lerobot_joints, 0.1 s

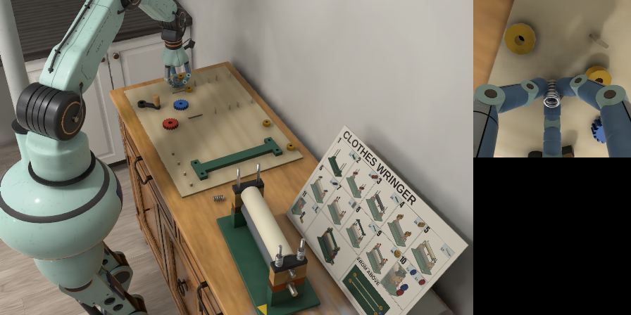R joints -42 54 77 -3 46 137, 448 406 34, 0 0 -100, -5 -100 0, 11, tips 0 -13 145, 11 6 145, -12 7 145. Torso joints 321. Base. Camera -50 -1070 1061, 33 67 -67, 90 -44 1
{"j1.pos": -41.6, "j2.pos": 53.9, "j3.pos": 77.5, "j4.pos": -3.4, "j5.pos": 45.5, "j6.pos": 137.1, "grip.pos": 7, "thumb_x.pos": 0.0, "thumb_y.pos": -13.4, "thumb_z.pos": 145.2, "index_x.pos": 11.4, "index_y.pos": 6.0, "index_z.pos": 145.0, "middle_x.pos": -11.7, "middle_y.pos": 6.9, "middle_z.pos": 145.4, "t1.pos": 321.5, "forward.pos": 0.0, "left.pos": 0.0, "turn_left.pos": 0.0}

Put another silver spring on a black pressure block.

{"j1.pos": -40.7, "j2.pos": 50.1, "j3.pos": 81.2, "j4.pos": -3.3, "j5.pos": 45.6, "j6.pos": 135.5, "grip.pos": 0, "thumb_x.pos": 0.0, "thumb_y.pos": -5.9, "thumb_z.pos": 141.9, "index_x.pos": 1.1, "index_y.pos": 0.4, "index_z.pos": 138.9, "middle_x.pos": -0.6, "middle_y.pos": 0.0, "middle_z.pos": 139.1, "t1.pos": 321.6, "forward.pos": 0.0, "left.pos": 0.0, "turn_left.pos": 0.0}
